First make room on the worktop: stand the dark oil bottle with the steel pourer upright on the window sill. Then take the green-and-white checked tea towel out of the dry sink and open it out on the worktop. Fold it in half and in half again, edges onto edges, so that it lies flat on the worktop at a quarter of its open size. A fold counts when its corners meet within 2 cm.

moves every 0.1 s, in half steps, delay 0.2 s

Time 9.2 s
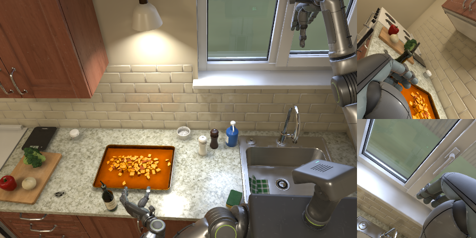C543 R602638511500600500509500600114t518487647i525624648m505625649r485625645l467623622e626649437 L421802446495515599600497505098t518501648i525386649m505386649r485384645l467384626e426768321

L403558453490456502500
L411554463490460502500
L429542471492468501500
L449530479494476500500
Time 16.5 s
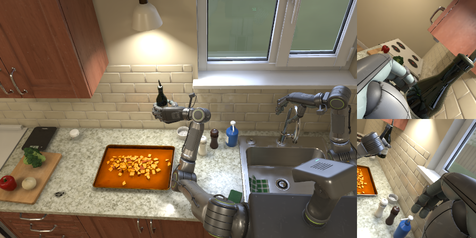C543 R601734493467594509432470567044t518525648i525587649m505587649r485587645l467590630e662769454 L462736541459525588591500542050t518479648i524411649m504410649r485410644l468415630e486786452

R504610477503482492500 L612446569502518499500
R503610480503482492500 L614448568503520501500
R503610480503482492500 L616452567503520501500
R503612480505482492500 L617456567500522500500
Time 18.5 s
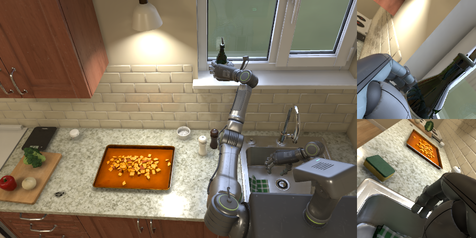C543 R603819481487599506403486522044t518525648i525587649m505587649r485587645l467590630e642819410 L540718596503525597600501497051t518479648i525411649m505411649r485410644l468415630e538747472

hold
hold
hold
hold
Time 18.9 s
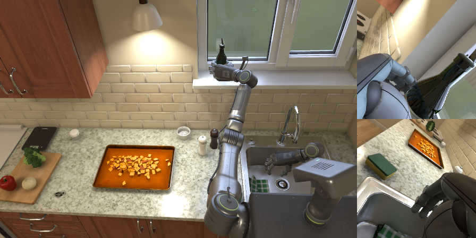C543 R603819481487599506403486522044t518525648i525587649m505587649r485587645l467590630e642819409 L540719597503525597600501496051t518479648i525412649m505411649r485410644l468415630e538746473

hold
R500496496 L499496492
L497494493
hold
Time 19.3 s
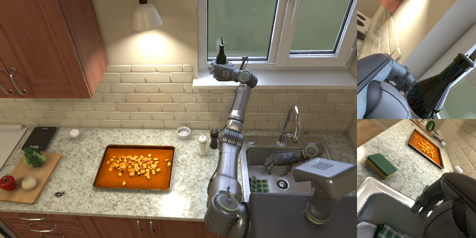C543 R603819481487599506403486522044t518525648i525587649m505587649r485587645l467590630e642819409 L540719597503525597600501496051t518479648i525412649m505411649r485410644l468415630e538746473

hold
hold
hold
L500498494
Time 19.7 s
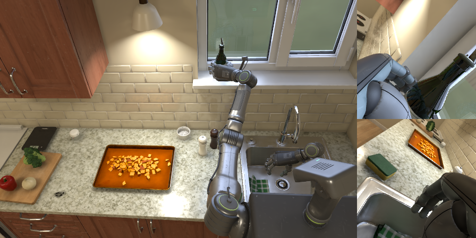C543 R603819480487599506403486522044t518525648i525587649m505587649r485587645l467590630e642819409 L539719596503525597600501496051t518479648i525412649m505411649r485410644l468415630e538747473

L500504494
L500508494
L500510496
L500510496
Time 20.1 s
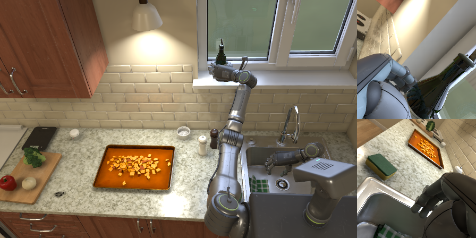C543 R603819480487599506403486522044t518525648i525587649m505587649r485587645l467590630e642819409 L539720596503525597600501496051t518479648i525412649m505411649r485410644l468415630e538748472

L500510496
L500510494
L500510494
L500494494
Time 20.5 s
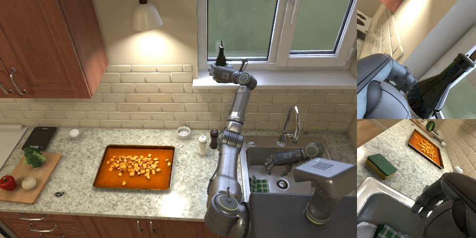C543 R603819480487599506403486522044t518525648i525587649m505587649r485587645l467590630e642819409 L539722597503524597600501496051t519479648i525411649m505411649r485410644l468415630e538749472

hold
hold
hold
hold
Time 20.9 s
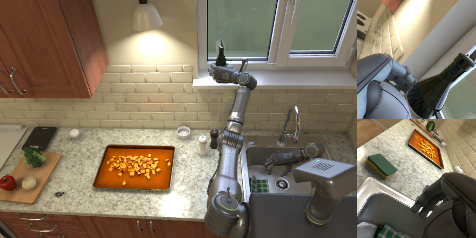C543 R603819480487599506403486522044t518525648i525587649m505587649r485587645l467590630e642819409 L539722596503525597600501496051t519479648i525411649m505411649r485410644l468415630e538749472

L500494494
R500500496t500502500i500498500m500498500r500498500l500498500 L500496494t500484497i500509498m500505498r500502500
R499512498499498498500t500503500m500499500 Lt500495500i500503500m500502500r500501500
R501530502t501510498i500495499m500498499 Lt500501500i500499500m500499500r500499500
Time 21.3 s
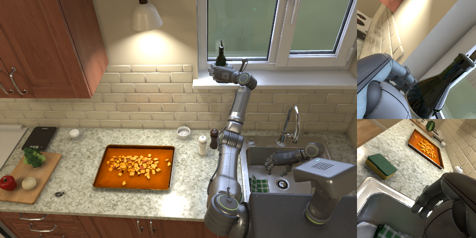C543 R603819480487599506403486522043t518525648i525586649m505587649r485587645l467589630e642819409 L539722596503525597600501497051t519479648i525411649m505411649r485410644l468415630e538749472

R501554504498494494500t500501500i500499500m500499500 Ll500499500
R502576506497494493500t500498500 L500498494t501500500i500499500m500499500r500499500l500498500
R502598510496490491500t499495501 Lt501500500i500499500m500499500r500498500
R502612510498490490500 L500498489t501502500i500497500m500497500r500496500l500496500
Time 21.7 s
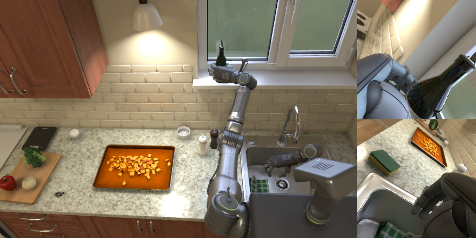C543 R603827481490599505403489519037t518529647i525584649m505585649r485585645l467588630e641820407 L540721596503524597600501496055t518482648i525410649m505409649r485409644l467414630e538749472

R502622512498488488500 L498496479t500506500i500493500m500494500r500493500l500491500
R502624512498490488500 L498496462t499509500i500491500m500491500r500491500l500484500
R502618510498490490500 L498492439t499509500i500490500m500490500r500489500l500484500
R502612510499492492500 L497490418i500493500r500493500l501492500
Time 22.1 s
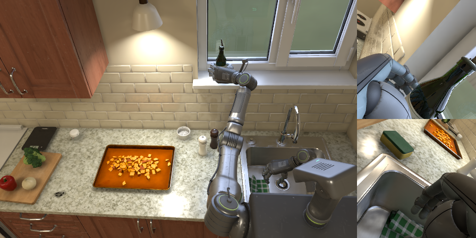C543 R604847483495600502401495513040t518527648i525584649m505585649r485585645l467588630e639821405 L539721594503525597600501497067t519487648i525403649m505403649r485402645l467403630e537751471

R503604507 L491486403m500496500
R501598508 L484482395l500499500
R502592506 L478480397
R500582506502500499500 L473480407
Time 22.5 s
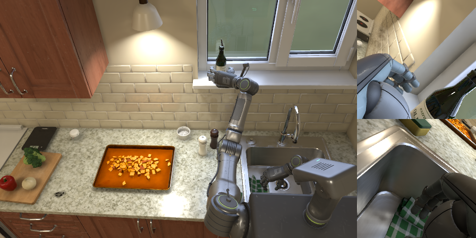C543 R604865485499600500400499510040t518527648i525584649m505585649r485585645l467588630e639821404 L538720580503525597600501496080t518493648i525396649m505396649r485395645l468394630e536763468

R501566504 L475482428
R501546502 L481486450
R500526500 L489490470
hold
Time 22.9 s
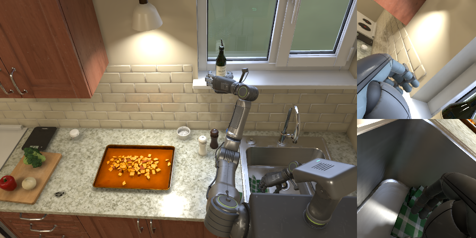C543 R604877486499600500400499509040t518527648i525584649m505585649r485585645l467588630e639821405 L534717567504525597600501496080t518493648i525396649m505396649r485395645l468394630e534770465

hold
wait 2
L499498498502500499500
L495496498
L486494497506498500500
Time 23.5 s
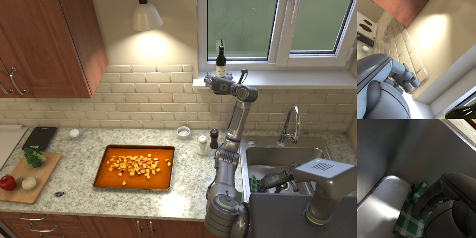C543 R604879486499600501400499510040t518527648i525584649m505585649r485585645l467588630e639821405 L533716565503524597600501496080t518493648i525396649m505396649r485395645l468394630e534771465

L473490497511496500500
L463488497517494500500
L450482498522492500500
L441478497526492501500
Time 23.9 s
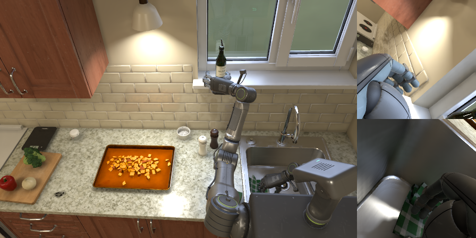C543 R604879486499600501400499510040t518527648i525584649m505585649r485585645l467588630e639821405 L530715566502519598600501498080t518493648i525396649m505396649r485395645l468394630e532772464

L431474494531490503500
L425472488536490505500
L421466483539490507500
L417464478542494510500
